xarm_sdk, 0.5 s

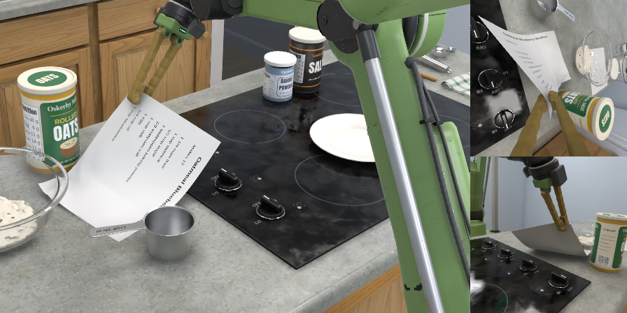R 873 -98 145, 0 57 -82, 0 82 57, 1. Camera -144 594 732, 63 -59 -50, -66 -75 5
arm.set_servo_cartesian([873.3, -97.6, 144.8, 145.3, 0.1, 179.6])
arm.set_gripper_position(10)

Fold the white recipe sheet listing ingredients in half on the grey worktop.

arm.set_servo_cartesian([870.3, -131.1, 65.8, 126.6, -0.3, 179.8])
arm.set_gripper_position(4)
